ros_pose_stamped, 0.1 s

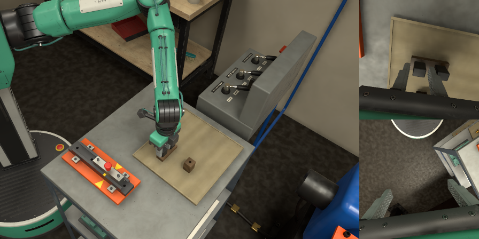R 424 -55 263, 0 0 -100, 0 100 0, 110. L 525 528 54, 0 0 -100, -42 91 0, 36. Camera 1058 205 990, -52 36 -77, 45 88 11
right_pose: {position: {x: 0.4236, y: -0.0549, z: 0.2627}, orientation: {x: 0.000, y: -1.000, z: 0.001, w: 0.001}}
right_gripper: {position: 0.1100}
left_pose: {position: {x: 0.5251, y: 0.5278, z: 0.0540}, orientation: {x: 0.215, y: -0.977, z: -0.001, w: 0.000}}
left_gripper: {position: 0.0358}

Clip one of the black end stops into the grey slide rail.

right_pose: {position: {x: 0.4237, y: -0.0550, z: 0.2626}, orientation: {x: 0.000, y: -1.000, z: 0.001, w: 0.001}}
left_pose: {position: {x: 0.5251, y: 0.5278, z: 0.0535}, orientation: {x: 0.215, y: -0.977, z: -0.001, w: 0.000}}
left_gripper: {position: 0.0000}
